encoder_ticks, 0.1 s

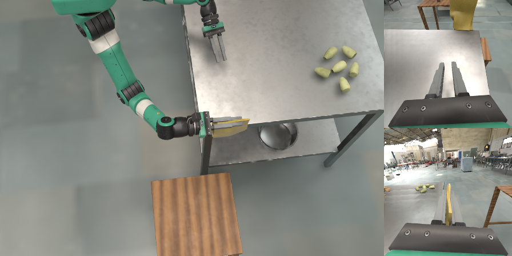R joints 59 20 98 -109 65 -48, 427 -501 1024, 100 2 -7, 1 -99 -17, 7. L joints -22 30 72 -131 69 -60, 429 -158 879, 18 -83 -53, -98 -21 0, 18. Torso joints 243. Base. Camera 196 -1057 2316, 5 39 -92, 99 -12 1
2718,2270,3157,813,2793,1501,7,1797,2386,2869,553,2832,1365,18,243,0,0,2048

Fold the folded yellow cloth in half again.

2741,2320,3104,828,2797,1391,7,1797,2386,2870,554,2833,1365,18,243,0,0,2048
